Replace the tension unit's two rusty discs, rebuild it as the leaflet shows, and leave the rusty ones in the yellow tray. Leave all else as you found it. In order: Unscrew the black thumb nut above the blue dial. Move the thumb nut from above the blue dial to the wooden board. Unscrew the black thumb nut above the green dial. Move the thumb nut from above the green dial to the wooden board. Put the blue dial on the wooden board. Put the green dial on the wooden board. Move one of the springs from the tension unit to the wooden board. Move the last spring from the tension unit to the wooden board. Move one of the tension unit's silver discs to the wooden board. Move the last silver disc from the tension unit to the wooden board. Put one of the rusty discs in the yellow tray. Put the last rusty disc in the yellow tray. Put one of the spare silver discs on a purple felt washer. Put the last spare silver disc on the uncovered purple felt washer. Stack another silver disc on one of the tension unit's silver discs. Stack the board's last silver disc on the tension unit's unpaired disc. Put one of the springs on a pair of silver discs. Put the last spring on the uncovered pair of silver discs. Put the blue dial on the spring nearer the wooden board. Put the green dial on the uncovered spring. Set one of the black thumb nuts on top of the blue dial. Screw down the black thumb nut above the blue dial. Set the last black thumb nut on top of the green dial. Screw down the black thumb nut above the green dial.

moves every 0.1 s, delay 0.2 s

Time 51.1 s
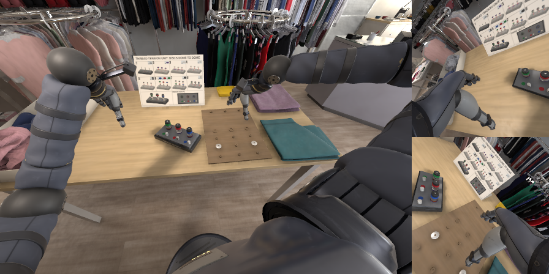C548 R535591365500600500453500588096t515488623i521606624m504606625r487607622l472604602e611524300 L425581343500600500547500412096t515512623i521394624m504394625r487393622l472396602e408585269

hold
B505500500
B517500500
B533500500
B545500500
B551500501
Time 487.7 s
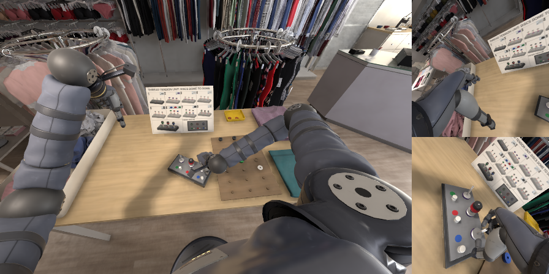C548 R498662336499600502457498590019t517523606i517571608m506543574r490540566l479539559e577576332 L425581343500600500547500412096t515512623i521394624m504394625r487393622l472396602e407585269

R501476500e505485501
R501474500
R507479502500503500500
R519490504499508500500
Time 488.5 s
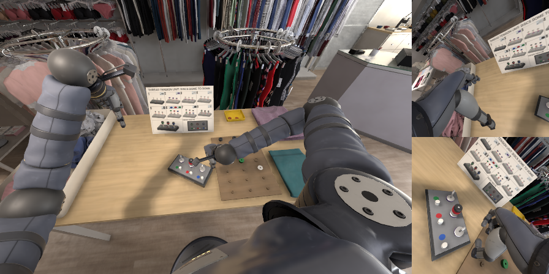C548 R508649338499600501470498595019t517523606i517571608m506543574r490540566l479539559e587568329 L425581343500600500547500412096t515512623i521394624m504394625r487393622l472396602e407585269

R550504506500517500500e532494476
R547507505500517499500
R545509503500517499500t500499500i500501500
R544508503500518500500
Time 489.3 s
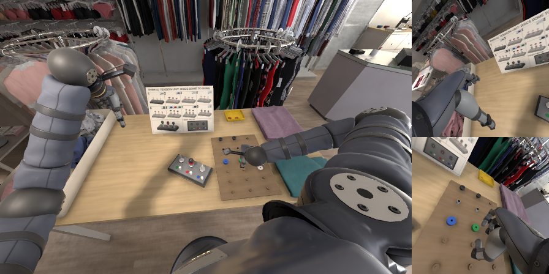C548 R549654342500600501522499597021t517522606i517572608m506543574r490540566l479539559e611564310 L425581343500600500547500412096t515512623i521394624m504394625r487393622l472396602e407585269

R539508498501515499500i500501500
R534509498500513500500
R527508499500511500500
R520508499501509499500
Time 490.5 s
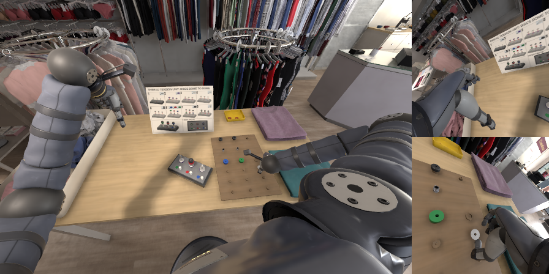C548 R576667341501600503555497583022t517521606i517573608m506543574r490540566l479539559e617563303 L425581343500600500547500412096t515512623i521394624m504394625r487393622l472396602e407585269

hold
hold
hold
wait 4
R500501500
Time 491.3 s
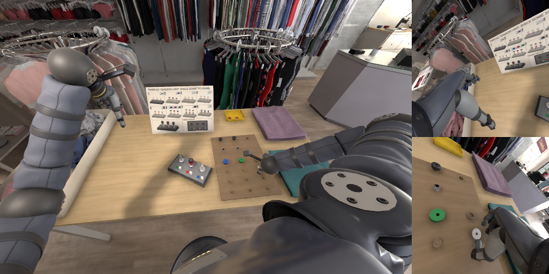C548 R576668341501600503555497583022t517521606i517573608m506543574r490540566l479539559e616564304 L425581343500600500547500412096t515512623i521394624m504394625r487393622l472396602e407585269

R500503500t500501500i500499500
R500505499
R500506499
R500506500t500503500i500497499m500500499r500500499
R500506500t499500500i500499500m500500501r500500501
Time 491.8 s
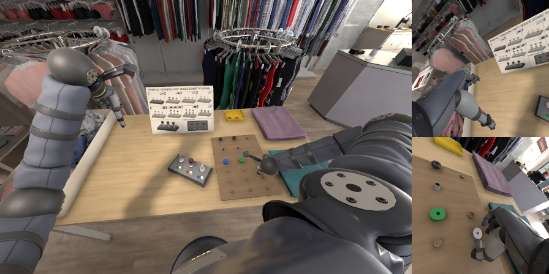C548 R576670340501600503555497583021t517521606i517572608m506543574r490540566l479539559e616564305 L425581343500600500547500412096t515512623i521394624m504394625r487393622l472396602e407585269

R500505500t500502500i501498500m500500499r500500499
R500504500t500500501i500500501m500500501r500500501
hold
hold
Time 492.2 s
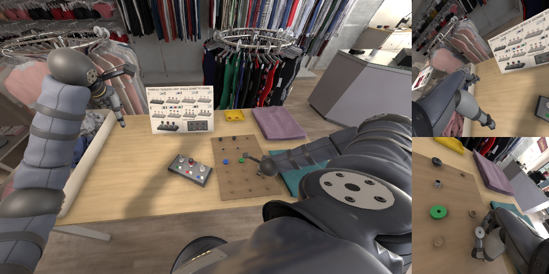C548 R576672341501600503555497583019t517523606i517570608m506543574r490540565l479539559e614566306 L425581343500600500547500412096t515512623i521394624m504394625r487393622l472396602e407585269

hold
Rt500500499
Ri500500499
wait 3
Rt500501500i500499500
Rt500503499i500497499m500500498r500500498l500500499
R501499500t500501500i500500501m500500499r499500500l500500501
Rt500502500i500498500m500500499r500500499l500500499
Ri500499501m500500501r500500501l500500501
R499500500t500501500i500498500
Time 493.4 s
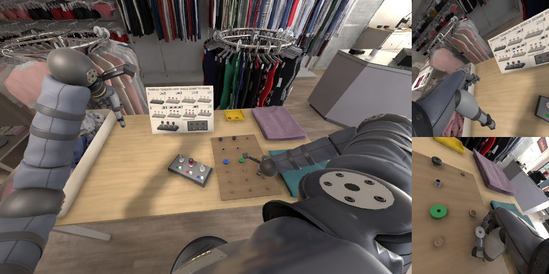C548 R576672341501600503555497583016t517525606i517569607m506543573r490540565l479539559e614566306 L425581343500600500547500412096t515512623i521394624m504394625r487393622l472396602e407585269

hold
Rt500501500i500498499r500500499
Rt501502500i501497500r500501500
Rt501504500i501495500
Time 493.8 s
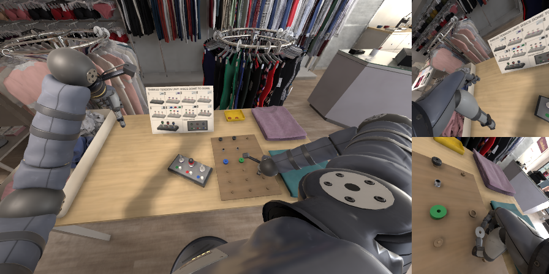C548 R576672341501600503555497583014t517526606i517568608m506543574r490540566l479539560e614566306 L425581343500600500547500412096t515512623i521394624m504394625r487393622l472396602e407585269

Rt500502500i500498500
Ri500499499m500500499r500500499l500500499
Rt500503499i500497498m500500497r500500497l500500497
Rl501500497
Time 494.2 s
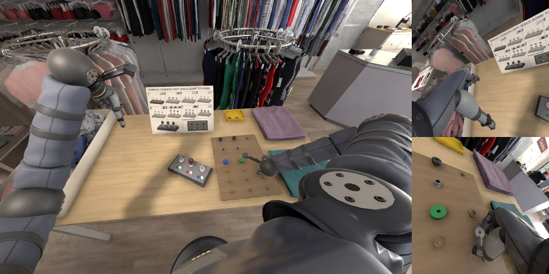C548 R576672341501600503555497583012t517528606i518566608m506543574r490541566l479539560e614566306 L425581343500600500547500412096t515512623i521394624m504394625r487393622l472396602e407585269

Rt501504499i501496499m500500497r500500497
Rm500500497r500500497l501500498
Rm500500497r500500497l500500498
Rm500500497r500500497l500500498
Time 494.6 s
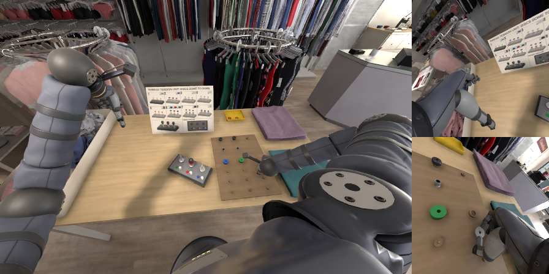C548 R576672341501600503555497583011t517528606i518565607m506543570r490541563l479539557e614566306 L425581343500600500547500412096t515512623i521394624m504394625r487393622l472396602e407585269

hold
Rm500500497r500501498l500501498
R500500500
R500499500
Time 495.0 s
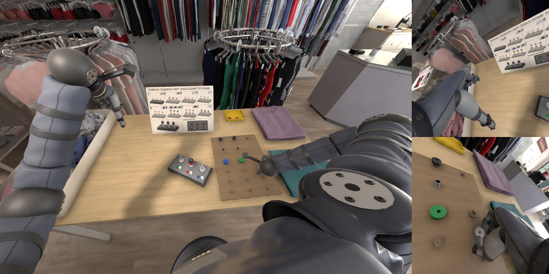C548 R576672341501600503555497583010t518529606i518565607m506543567r490540560l479539554e614566306 L425581343500600500547500412096t515512623i521394624m504394625r487393622l472396602e407585269

R500498500
R500497500
R499496500
R499496499
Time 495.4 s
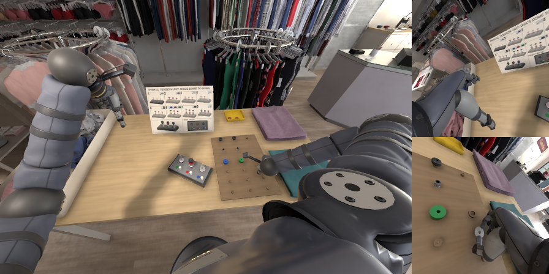C548 R576672341501600503555497583010t518529606i518564607m506543565r490541559l479540553e615566306 L425581343500600500547500412096t515512623i521394624m504394625r487393622l472396602e407585269

R500496499t500504498i500496499m500501500r499501499l500501500
R500497500
hold
hold
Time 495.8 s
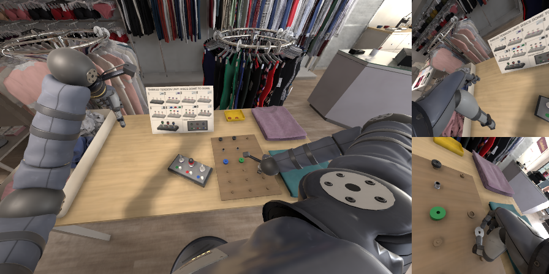C548 R576670340501600503555497583010t518529606i518564608m506544565r490542558l479541553e615565305 L425581343500600500547500412096t515512623i521394624m504394625r487393622l472396602e407585269

R500499500
hold
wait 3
R500498500
R500494501
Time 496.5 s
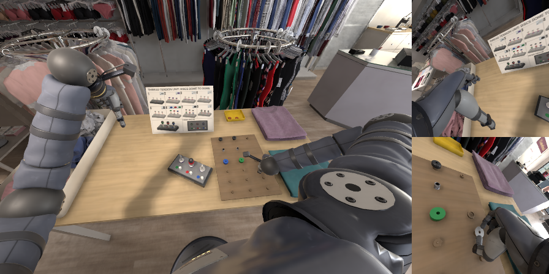C548 R576670340501600503555497583010t518530606i517564608m506544565r490542558l478541553e616565305 L425581343500600500547500412096t515512623i521394624m504394625r487393622l472396602e407585269

R499490501
R497487500
R491488501500497500500
R483490502499493500500
